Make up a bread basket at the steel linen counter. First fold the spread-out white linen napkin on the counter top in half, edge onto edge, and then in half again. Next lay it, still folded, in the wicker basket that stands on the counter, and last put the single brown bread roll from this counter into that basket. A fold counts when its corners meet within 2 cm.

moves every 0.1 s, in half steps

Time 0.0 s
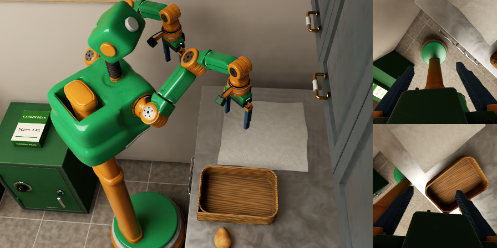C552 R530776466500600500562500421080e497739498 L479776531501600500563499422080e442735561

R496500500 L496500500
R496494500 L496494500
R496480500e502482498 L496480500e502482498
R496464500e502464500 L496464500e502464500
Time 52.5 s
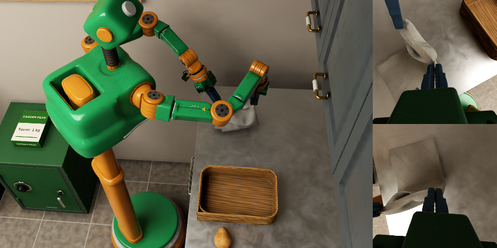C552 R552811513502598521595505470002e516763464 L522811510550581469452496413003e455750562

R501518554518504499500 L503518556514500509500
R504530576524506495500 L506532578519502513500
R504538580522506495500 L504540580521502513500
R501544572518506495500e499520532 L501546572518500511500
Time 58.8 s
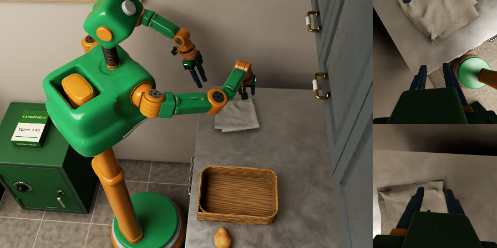C552 R549834545515595528598489485040e512774484 L502826558531594482448501415030e440755584

R466490498472478497500 L418466548505500514500e450462534
R464492500472478497500 L422468546505502514500
R464496498478474499500 L438476537505502512500
R464498498484470501500 L457484524504500508500
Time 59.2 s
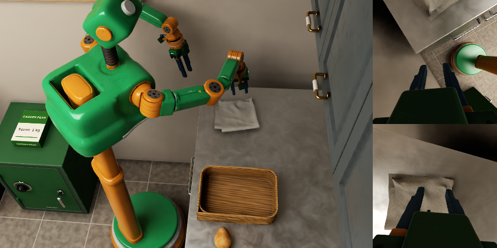C552 R542832545513598513599486506040e510770492 L488820567524596486447500415030e428748591

R464502498488468503500 L477492511502500506500
R464502498492466504500
R464504498494466504500
R464506498494466504500
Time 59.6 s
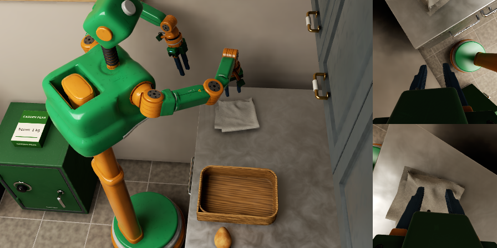C552 R535833546508599509594489532040e509771493 L487819567522597486447500415030e427748591

R462506498494464506500
R460504498492464506500e496494510
R462504498492466504500
R464504498494466504500
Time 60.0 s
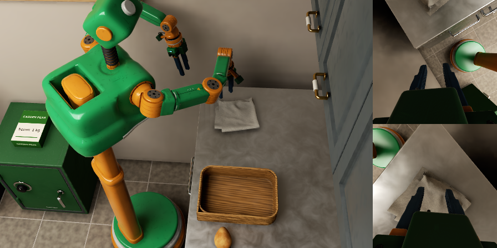C552 R527835546503600504582495557040e509771494 L487819568522597486447500415030e427748591

R464506498494466506500
R466506498494468506500 L498498498
R478502499496480504500
hold
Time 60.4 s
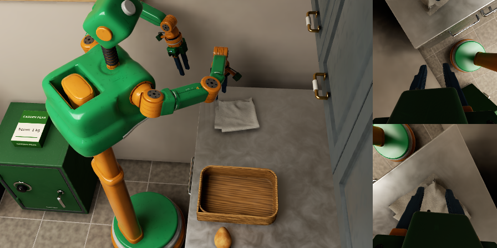C552 R522835546500600500570500571040e508771496 L487819568522597486447500415030e427748591

hold
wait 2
R498500496
R500500496 L500502496
R500500496
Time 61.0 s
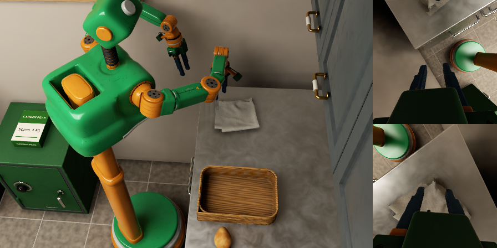C552 R522836546500600501570500571040e508771496 L487819567522597486447500415030e427748591

hold
hold
R500522494500500498460
R502544490
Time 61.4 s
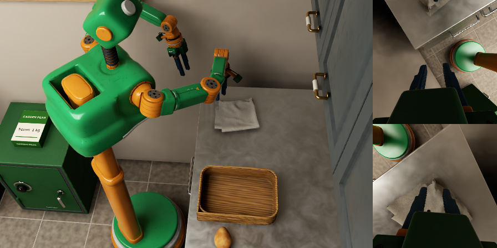C552 R522839545500600500570500571019e507772496 L487819567522597486447500415030e427748591

R498546492
R494538500
R490532504
R490524506
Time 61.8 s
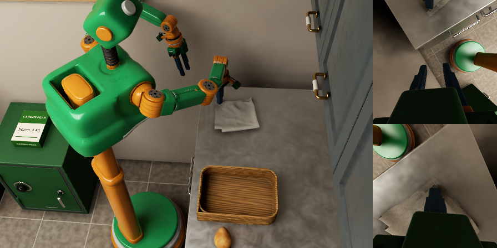C552 R521848546500600500570500571000e505776498 L487819567522597486447500415030e427748591

R496502502
R502478498
R516458493502500498500
R533450488506500494500
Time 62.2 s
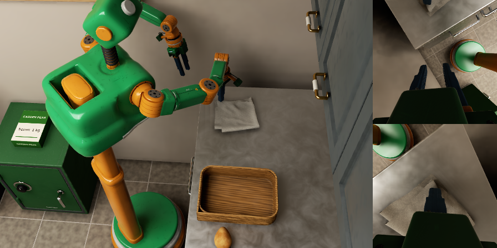C552 R524842546502600502570498571000e506775497 L487819567522597486447500415030e427748591

R561466481511500488500
R589486476515500483500
R601496475517500479500
R599500477517500477500
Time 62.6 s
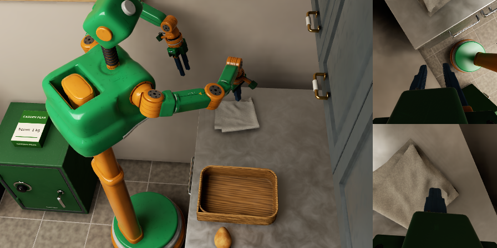C552 R544839541514598513569481570000e510773490 L487819567522597486447500415030e427748591

R585510484515500477500
R562520493515502479500
R534526508513502481500
R511526521511500482500
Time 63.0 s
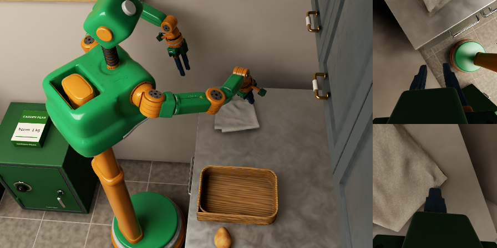C552 R555844542527594523565465567000e510775487 L487819567522597486447500415030e427748591

R499522528511500482500
R497518528511500484500
R495512518508500490500
R496498508
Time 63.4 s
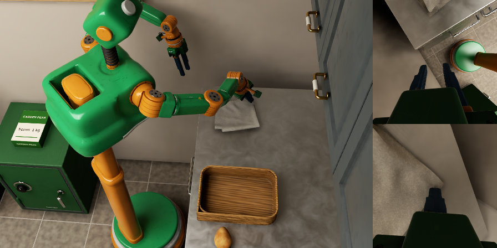C552 R555847547535589528562455565000e509779487 L487819567522597486447500415030e427748591

R492468502496500506500
R484442499489500514500
R456448498485500519500e507462518
R426468495481498525500
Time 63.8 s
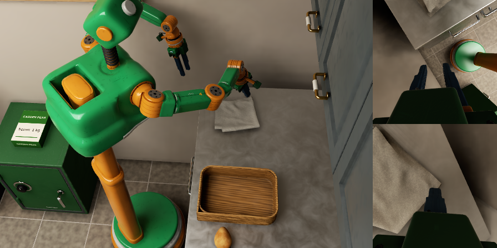C552 R549837547525595520566468568000e510773489 L487819567522597486447500415030e427748591

R406484492479498527500
R392496491479500529500
R388500491479500529500
R394500491479500529500
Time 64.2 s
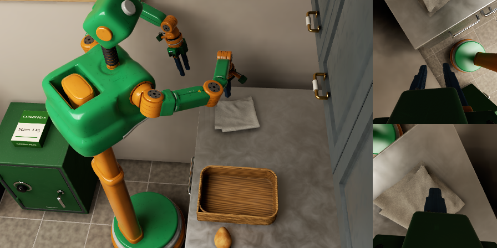C552 R527836545506600505570492571000e509772492 L487819567522597486447500415030e427748591

R434500493485500519500
R474498495
R492498496
hold
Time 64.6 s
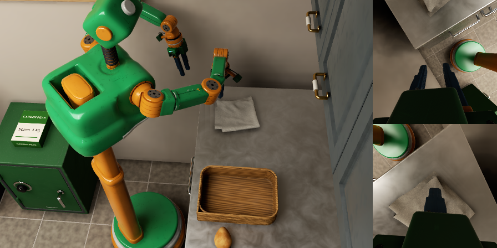C552 R522836545501600501570499571000e508772495 L487819567522597486447500415030e427748591

R496502496500500502540
R496508496500500500540
R496516498500500500540
R494520498500500500540
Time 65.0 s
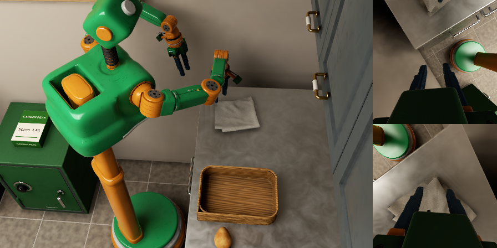C552 R522839545500600500570500571054e507773495 L487819567522597486447500415030e427748591

R494520496500500500536
R496520496
R496522496
R496524496
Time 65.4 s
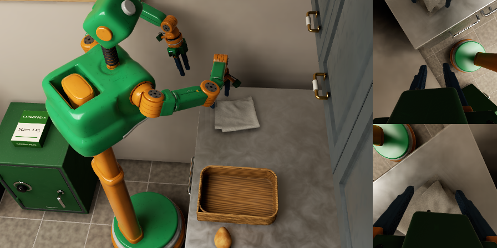C552 R521844544500600500570500571079e506775496 L487819567522597486447500415030e427748591

R498526498
R498530498
R498528498
R498514496
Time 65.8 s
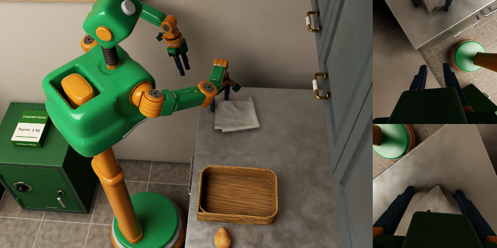C552 R521849544500600500570500571079e504778497 L487819567522597486447500415030e427748591

R496506496
R498506496500500500500
hold
hold
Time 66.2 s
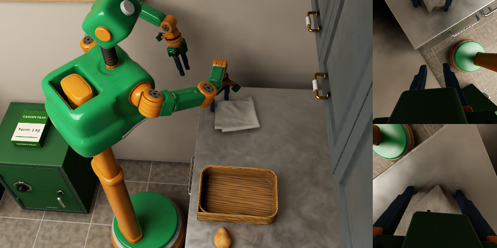C552 R521850544501600501570499571079e504778497 L487819567522597486447500415030e427748591

R498506496500500502492
hold
R498504496500500500492
hold
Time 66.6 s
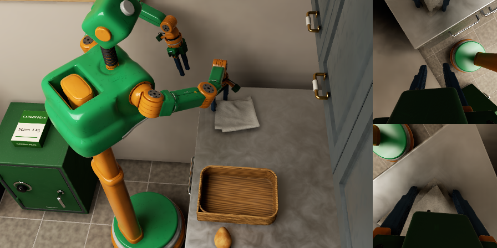C552 R521850544501600501570498571066e504778496 L487819567522597486447500415030e427748591

R498506496498500502492
hold
R498504496500500502492
hold
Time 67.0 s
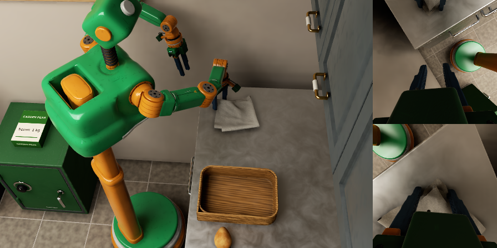C552 R521850545500600501570499571051e504778497 L487819567522597486447500415030e427748591

R496506494498500500492
hold
R496504494500500502492
hold
